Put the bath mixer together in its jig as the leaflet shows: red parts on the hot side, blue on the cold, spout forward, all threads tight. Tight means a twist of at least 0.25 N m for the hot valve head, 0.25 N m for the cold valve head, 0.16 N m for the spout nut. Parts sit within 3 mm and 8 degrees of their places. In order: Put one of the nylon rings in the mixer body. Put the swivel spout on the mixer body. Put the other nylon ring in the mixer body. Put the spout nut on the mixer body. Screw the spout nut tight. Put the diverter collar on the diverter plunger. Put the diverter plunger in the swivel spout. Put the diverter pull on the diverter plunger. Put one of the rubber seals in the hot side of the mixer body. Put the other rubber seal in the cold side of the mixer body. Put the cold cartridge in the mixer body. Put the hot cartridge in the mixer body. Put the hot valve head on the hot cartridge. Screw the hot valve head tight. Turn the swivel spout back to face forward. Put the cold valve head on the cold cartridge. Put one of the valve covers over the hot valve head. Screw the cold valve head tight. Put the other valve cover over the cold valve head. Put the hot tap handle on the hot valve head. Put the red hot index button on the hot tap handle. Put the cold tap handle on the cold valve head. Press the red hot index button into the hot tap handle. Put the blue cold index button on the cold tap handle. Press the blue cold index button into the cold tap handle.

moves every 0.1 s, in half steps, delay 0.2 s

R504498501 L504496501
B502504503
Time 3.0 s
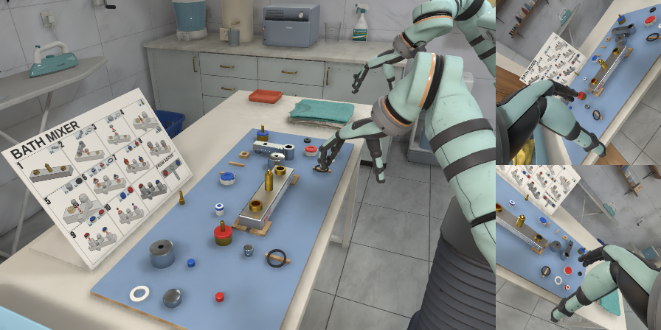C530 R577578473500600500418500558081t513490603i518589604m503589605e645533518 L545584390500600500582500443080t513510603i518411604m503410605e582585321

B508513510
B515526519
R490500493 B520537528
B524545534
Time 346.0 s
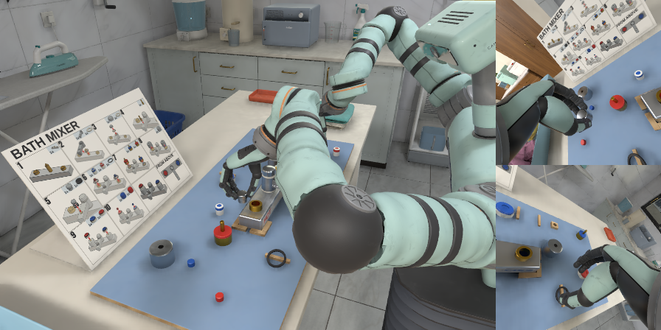C530 R543610479500600500462500593050t513508605i520571605m505571606e595544512 L495602401500600499600500495013t512474604i520449605m505447605e522563325

R536520563502528499500
R534524560500528500500
R537526559500528500500
R537526559502528499500
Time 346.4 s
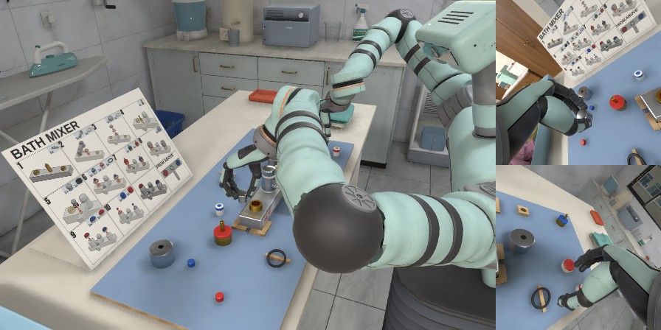C530 R551614493500600500483500598054t513506605i520572605m505573606e604546519 L495602401499600499600500495013t512474604i520449605m505447605e522563325

R539526559502528499500
R538522555500526500500 Lt502484495
R523512534500518500500
R509502511
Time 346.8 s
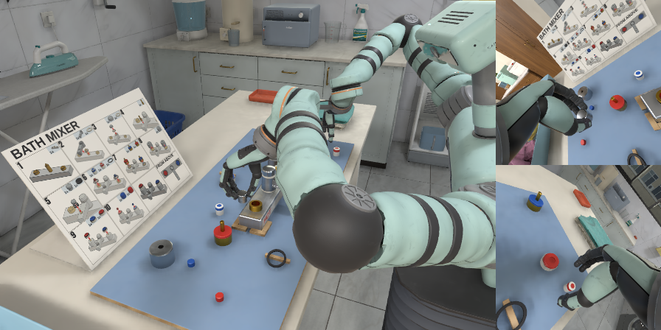C530 R559621507500600500504500600054t513506605i520572605m505573606e612551525 L495602402500600499600500495013t512474604i520449605m505447605e522563325

hold
hold
hold
hold
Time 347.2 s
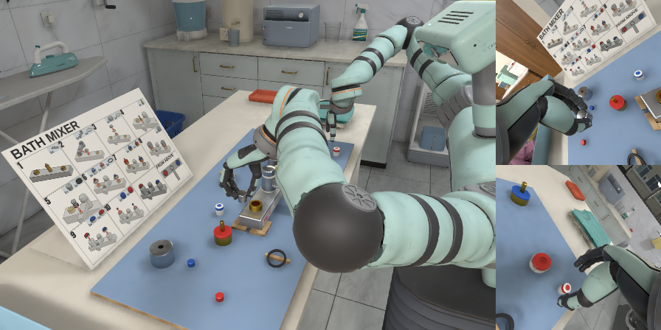C530 R561622510500600500509500600054t513506605i520572605m505573606e615553527 L495602402499600499600500495013t513474604i520449605m505447605e522563325

R501496498
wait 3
L526502531
L553506561
R502498501 L562508572
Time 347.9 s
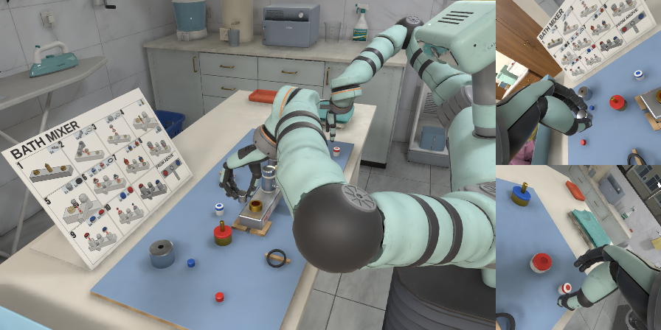C530 R560622509500600500509500600054t513506605i520572605m505573606e615552527 L496602402500600499600500495013t513474604i520449605m505447605e521562327

L562508572
L561510570
L558510571
L558508573
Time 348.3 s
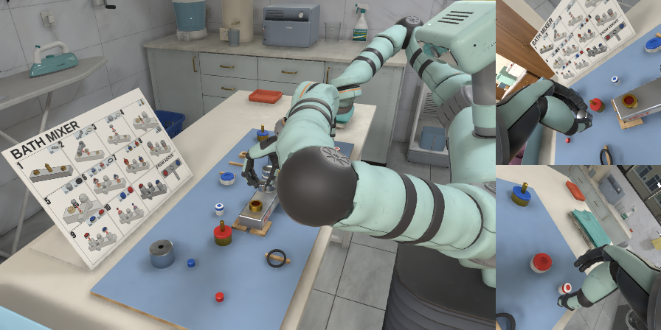C530 R560622509500600500509500600054t513506605i520572605m505573606e614552527 L507604416499600499600501495013t513474604i520449605m505447605e519558340

L558508571
L556508564
L550510556
L538512542
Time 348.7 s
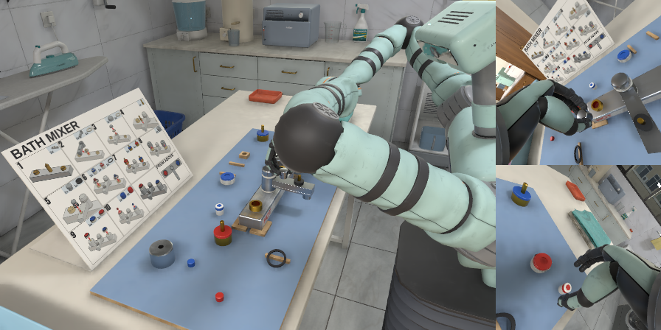C530 R560622509500600500509500600054t513506605i520572605m505573606e614552527 L520607433499600499600501495013t513474604i520449605m505447605e520552361

L527514529
L518514518e496518526
L511512512
L507508504
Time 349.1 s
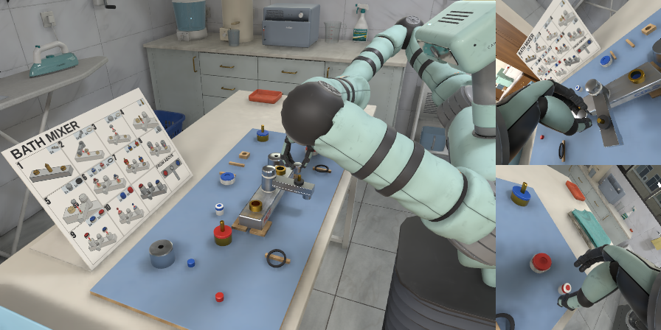C530 R560622510500600500509500600054t513506605i520572605m505573606e614552527 L528611443499600499600501495013t513474604i520449605m505447605e523551375

L502502499
hold
Li498508497
hold
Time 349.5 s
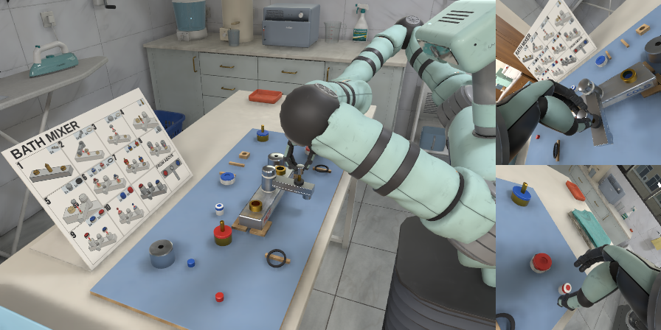C530 R560622509500600500509500600054t513506605i520572605m505573606e614552527 L529613445499600499600501495013t513474604i520449605m505447605e523553377

hold
L501496496
L499496496t501489497i499504499m501507498
hold
L501496496
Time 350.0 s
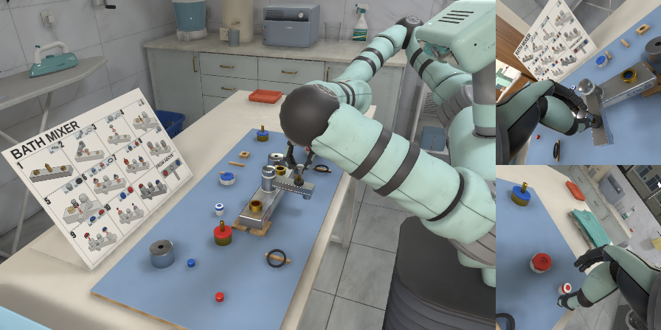C530 R560622509500600500509500600054t513506605i520572605m505573606e614552527 L529613445499600499600501495013t513474605i520449605m505447605e522553377

hold
hold
L501498496498500499500
L501500496496500501500
L503500497496500501500
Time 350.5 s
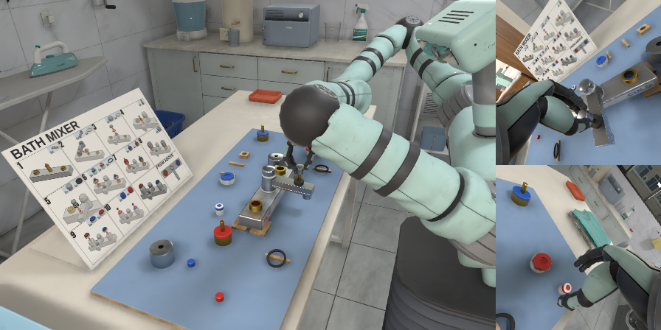C530 R560622509500600500509500600054t513506605i520572605m505573606e614552527 L529613445500600499600500495014t513474605i520449605m506447606e522553377

L503500497496500501500
hold
L501498498
hold
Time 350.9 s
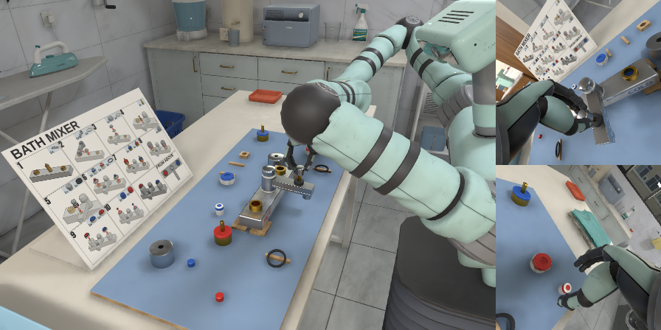C530 R560622509500600500509500600054t513506605i520572605m505573606e614552527 L529613445499600495600501495014t513474605i520449605m506447606e523552378

hold
L501500496
L501502498
hold
hold
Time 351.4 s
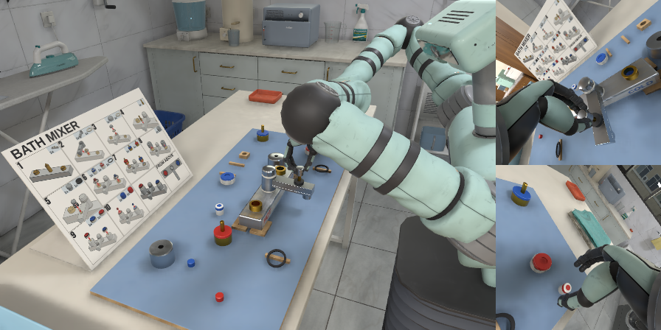C530 R560622509500600500509500600054t513506605i520572605m505573606e614552527 L529614445499600495600501495014t513474605i520449605m506447606e523553378

hold
L503500497
L503502497
hold
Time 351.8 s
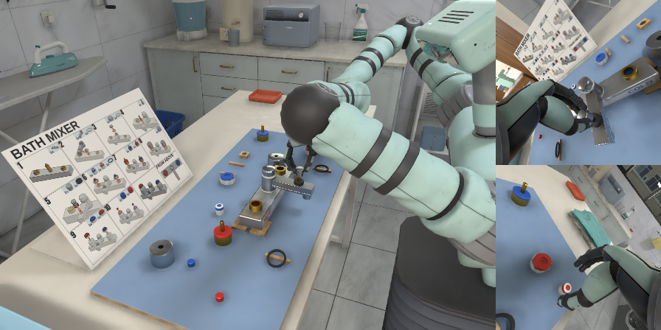C530 R560622509500600500509500600054t513506605i520572605m505573606e614552527 L529614445499600495600501495014t513474605i520449605m506447606e523553378

hold
hold
L501498496
L501500496
L501500498
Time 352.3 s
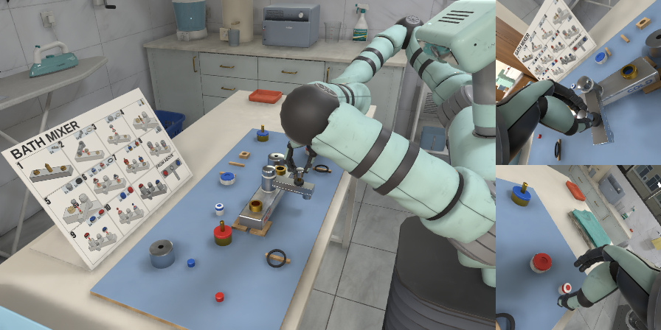C530 R560622509500600500509500600054t513506605i520572605m505573606e614552527 L529615445499600495600501495014t513474605i520449605m506447606e523553378

L501498498
hold
hold
L501500498
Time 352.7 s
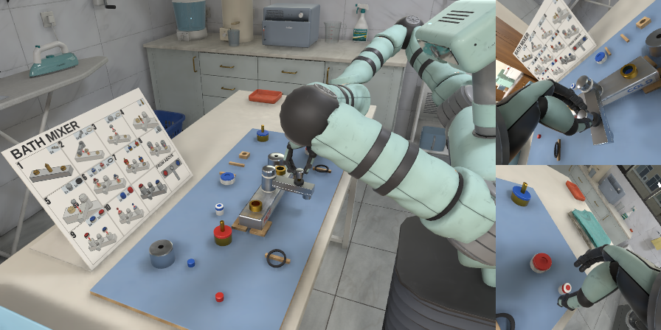C530 R560622509500600500509500600054t513506605i520572605m505573606e614552527 L529615445499600495600501495014t513474605i520449605m506447606e523553378

L501502498
hold
hold
L501500498
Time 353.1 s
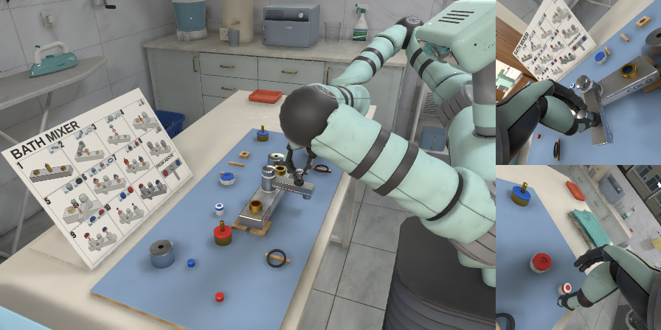C530 R560622509500600500509500600054t513506605i520572605m505573606e614552527 L529616445499600495600501495014t513474605i520449605m506447606e523554379

L501502498m499508497
hold
Lt501487496m499509496
Lt502485495i499506498
Lt502483495m500510496
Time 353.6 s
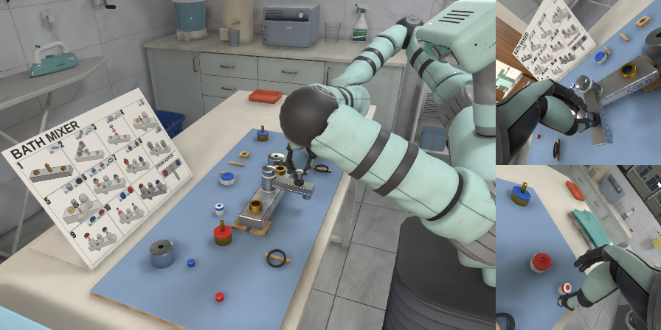C530 R560622509500600500509500600054t513506605i520572605m505573606e614552527 L529616445499600495600501495014t513474605i520449605m505447606e523554379

hold
L501502498i499506498
L501504498
hold
hold
